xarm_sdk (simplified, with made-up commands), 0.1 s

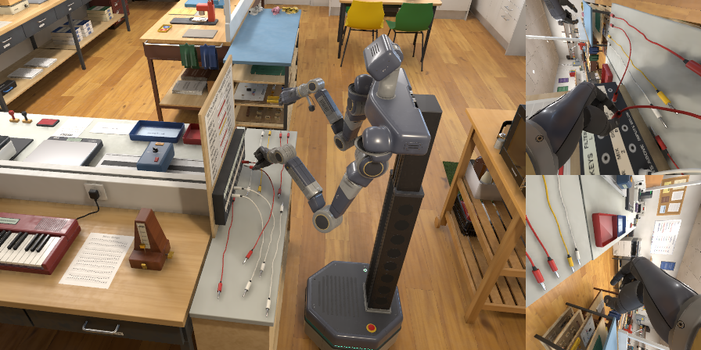R 426 -568 191, 23 -67 -71, 95 32 0, 12, tips 15 28 125, 15 66 125, 6 43 74, -10 40 66, -21 39 60. L 519 -64 140, 71 0 -71, 1 100 1, 0, tips 11 -36 124, 16 -57 125, 7 -45 63, -10 -43 56, -22 -42 51. Base. Camera 316 1390 1222, 9 -79 -61, -99 -11 -1
right.set_servo_cartesian([426.0, -568.0, 191.0, -179.9, 45.1, 109.0])
right.set_gripper_position(107)
right.move_thumb(14.6, 27.6, 124.7)
right.move_index(15.0, 66.5, 125.3)
right.move_middle(6.3, 43.0, 73.9)
right.move_ring(-9.7, 40.4, 66.2)
right.move_little(-21.4, 39.1, 59.6)
left.set_servo_cartesian([519.4, -64.4, 139.7, 179.3, 45.1, 178.9])
left.set_gripper_position(2)
left.move_thumb(10.6, -35.6, 123.7)
left.move_index(16.4, -57.0, 125.3)
left.move_middle(6.8, -44.7, 62.5)
left.move_ring(-10.1, -43.0, 55.8)
left.move_little(-21.8, -41.9, 50.7)
base.move(0.0, 0.0, 0.0)

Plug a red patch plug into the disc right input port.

right.set_servo_cartesian([425.8, -567.3, 191.5, -179.9, 45.2, 109.0])
right.move_thumb(14.7, 27.6, 124.8)
right.move_index(14.8, 66.1, 125.2)
right.move_middle(6.1, 43.5, 73.6)
right.move_little(-20.7, 39.1, 59.0)
left.set_servo_cartesian([525.4, -59.6, 112.0, 180.2, 45.0, 179.3])
left.set_gripper_position(0)
left.move_thumb(15.3, -53.8, 116.9)
left.move_index(19.1, -39.8, 118.2)
left.move_middle(6.7, -44.8, 62.5)
left.move_ring(-10.2, -43.3, 55.7)
left.move_little(-21.4, -41.9, 50.6)
